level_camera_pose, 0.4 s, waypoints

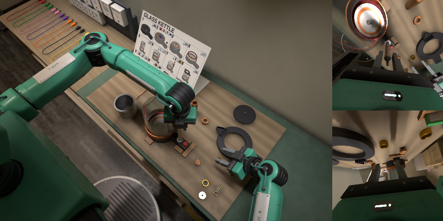R 176 827 275, -58 64 50, -66 0 -75, 43. L 12 741 364, 0 100 1, 100 0 -8, 28. Base. Camera 916, -5 86 51, 100 6 0
R544707319442564550434500425043 L503685341500600501600500492028 B500500500

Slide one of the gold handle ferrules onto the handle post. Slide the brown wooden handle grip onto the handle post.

R544708319442564550434500425046 L503682341501600501600500492028
